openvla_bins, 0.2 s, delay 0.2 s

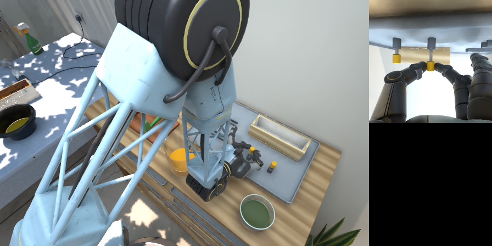R 251 104 779, 70 -23 68, -66 -57 49, 12, tips 0 -19 175, 30 99 175, 0 17 177, -30 99 175. Base. Camera 756, -4 -63 -78

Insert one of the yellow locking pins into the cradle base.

127 121 119 128 128 128 0 128 128 128 128 127 129 128 128 128 128 129 128 128 128 128
